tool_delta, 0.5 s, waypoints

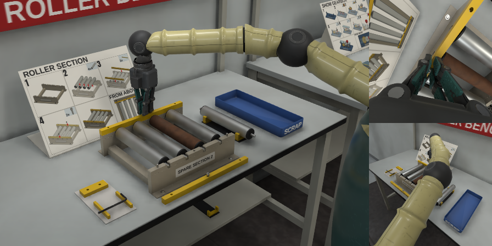R -139 665 1357, 0 100 0, 82 0 -57, 8. Camera 783, 0 47 88, 100 1 0

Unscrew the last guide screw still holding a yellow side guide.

R493489501500500384492
